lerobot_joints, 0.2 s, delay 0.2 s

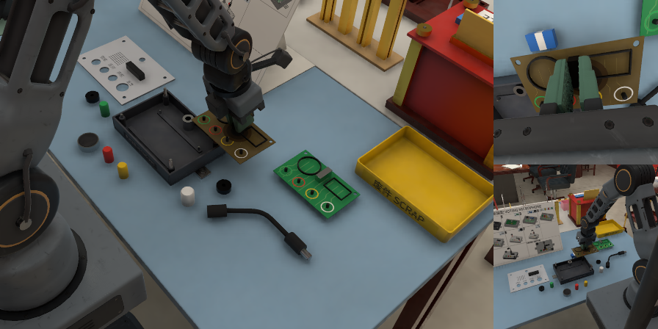R joints -9 27 119 -5 19 13, 492 60 86, 24 1 -97, 1 -100 -1, 11. Torso joints 505. Base. Camera 10 -482 787, 45 48 -75, 76 -65 4
{"j1.pos": -8.6, "j2.pos": 27.4, "j3.pos": 119.4, "j4.pos": -4.8, "j5.pos": 19.3, "j6.pos": 12.5, "grip.pos": 12, "t1.pos": 505.0, "forward.pos": 0.0, "left.pos": 0.0, "turn_left.pos": 0.0}

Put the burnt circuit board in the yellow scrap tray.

{"j1.pos": 2.5, "j2.pos": 34.3, "j3.pos": 106.3, "j4.pos": 2.2, "j5.pos": 24.9, "j6.pos": -4.8, "grip.pos": 0, "t1.pos": 505.0, "forward.pos": 0.2, "left.pos": 0.0, "turn_left.pos": 0.0}
